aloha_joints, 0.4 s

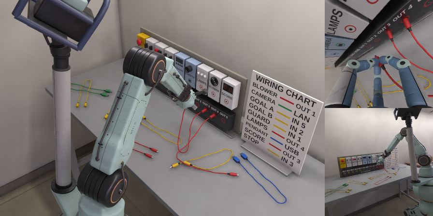R joints -26 21 109 102 6 70, 536 308 146, 55 43 -72, -60 -39 -69, 5, tips 0 -8 143, 11 2 144, -11 2 144. Torso joints 230. Base. Camera -272 -687 1044, 45 67 -59, 83 -56 -1
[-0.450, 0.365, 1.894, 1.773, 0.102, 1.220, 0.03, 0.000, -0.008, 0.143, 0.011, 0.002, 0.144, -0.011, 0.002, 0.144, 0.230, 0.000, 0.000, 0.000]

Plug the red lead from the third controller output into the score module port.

[-0.438, 0.284, 1.956, 1.242, -0.121, 1.889, 0.00, 0.000, -0.005, 0.142, -0.005, -0.001, 0.136, 0.004, -0.001, 0.135, 0.230, 0.000, 0.000, 0.000]
